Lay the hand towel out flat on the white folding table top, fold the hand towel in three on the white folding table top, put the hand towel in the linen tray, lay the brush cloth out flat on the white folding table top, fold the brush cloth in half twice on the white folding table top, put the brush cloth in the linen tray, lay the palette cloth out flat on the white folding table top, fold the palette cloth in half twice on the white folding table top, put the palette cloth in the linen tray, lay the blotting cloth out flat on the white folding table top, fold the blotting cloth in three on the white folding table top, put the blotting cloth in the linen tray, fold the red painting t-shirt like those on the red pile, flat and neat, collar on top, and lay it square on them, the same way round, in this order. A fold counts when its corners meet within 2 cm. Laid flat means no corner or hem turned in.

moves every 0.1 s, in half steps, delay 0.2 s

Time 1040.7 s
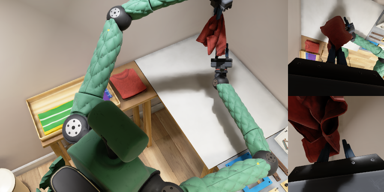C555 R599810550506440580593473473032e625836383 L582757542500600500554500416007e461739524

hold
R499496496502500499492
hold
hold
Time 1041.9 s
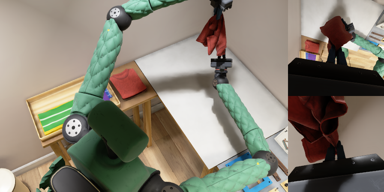C555 R599810550506440580592473473009e625836383 L582757542500600500554500416007e461739524

R499496498500500500495
R499496496
hold
hold
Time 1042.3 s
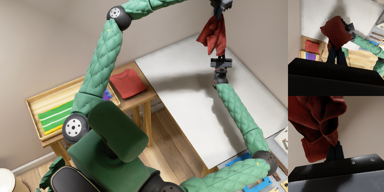C555 R599810550506440580592473472003e625836383 L582757542500600500554500416007e461739524

hold
hold
hold
hold
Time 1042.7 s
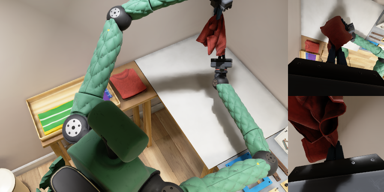C555 R599810550506440580592473473003e625836383 L582757542500600500554500416007e461739524

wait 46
R501490489490496507500e507488496 L498500501498496499500
R503484482481490512500 L495506504498492499500
R503478476477488513500 L493508504498488499500
R503482476475488514500 L493508504498488499500
R501480477475488514500 L493508504495488497500
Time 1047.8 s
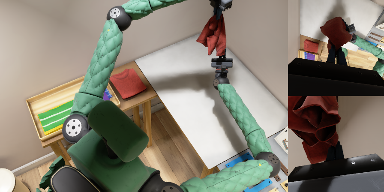C555 R600808549506446584594476477003e627834380 L581758543501600498556498417007e460739524

R501482477475488514500 L493508506495490497500
R501484477477488513500 L493508506496490499500
R501484477477488513500 L495508506498490499500
R503482476475488514500 L495506506498488499500
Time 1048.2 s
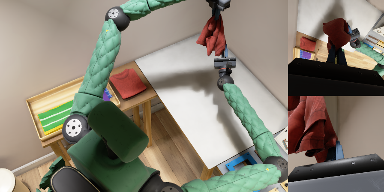C555 R601805544504462593598483489003e633825371 L580760545502600496563495423007e458741526

R501480477475488514500 L495506506498488499500
R501480477475488514500 L493508506496488499500
R501482477475490514500 L491510505495488497500
R499480477473490508500 L492512507495486497500
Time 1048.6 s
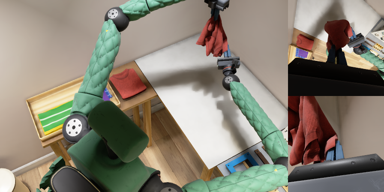C555 R601803540498479598600492500003e638810364 L580762547503600494570493428007e457743527

R497480478473490502500 L493514506496486499500
R498480480475492499500 L495514504494486500500
R499482482476492497500e485384500 L494512502494486500500
R499480482477492494500 L494510502493486498500
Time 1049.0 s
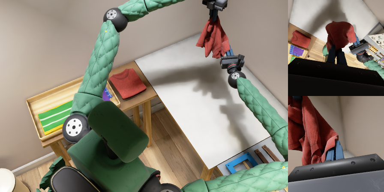C555 R602799535492497600600499508003e640787359 L579765548505599491576490436007e456745528

R499480482475494495500 L496512501493486498500e517514501
R500478479474494495500 L495512504494484500500
R499478477472492496500 L492514502494484500500
R501482477469492495500 L492516502491482498500
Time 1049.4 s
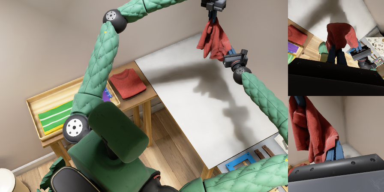C555 R602796531487513598599499513003e636760356 L578769549507599486582487445007e454748529

R501480477469492495500 L495516504491482498500
R501478477471492494500 L495518506492482500500
R503480476471492494500e462440518 L497518503494482500500
R503478476469492495500 L498518501493482498500
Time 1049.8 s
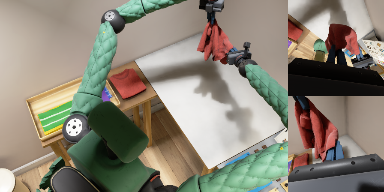C555 R603792527482534592598499519003e626732355 L577773550509598482588484456007e452750531

R503478474471492494500e474468518 L496516499491482498500
R499476475471492494500e482484518 L496518499490482501500
R501480475470492492500e487492521 L500520494490480501500
R501476477472492490500e490496524 L503522491488480502500
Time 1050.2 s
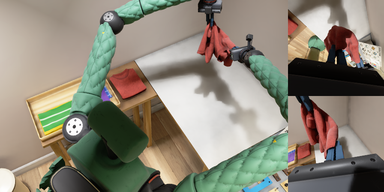C555 R604788522479553582597500525003e617718355 L577777551512597478593482469007e450753533

R501476477472490490500 L503522489486480502500
R499474477472490490500e497506530 L505522488486480502500
R497476478474492489500e502514533 L504524486488478502500
R499476477474492489500e504518534 L504524486485478500500
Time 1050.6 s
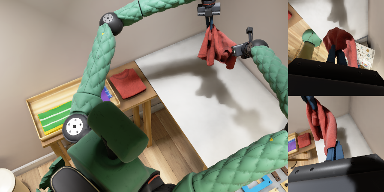C555 R604784517478570568595499531003e613713355 L578782550514595471597481485007e449757534

R500476479472492490500e504520541 L503522489485480500500
R500476479472490490500e503522545 L503522489486480502500
R501478481474490489500e502524548 L504524486486480502500
R501478481474492489500e500524550 L506524486486480502500
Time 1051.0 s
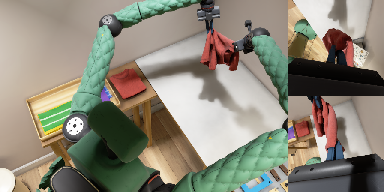C555 R604780513480583551593499537003e612713358 L579788548518591464598481502007e447761536

R499480482474494489500e499524552 L507522483484480503500
R499480484474496489500e496520556 L509524481482480503500
R500482485476498489500 L510526476478478504500
R498484486476498489500e484512559 L513526473478478504500
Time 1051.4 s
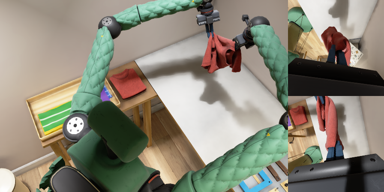C555 R604776510484593533590500543003e612714363 L580794546522588457597484518007e446765537

R498484486475496487500e489520560 L513528473478480504500
R500484487475496487500 L513528475478480504500
R500484487475498487500 L515526475478480504500
R498482488478498488500 L513526473480480504500
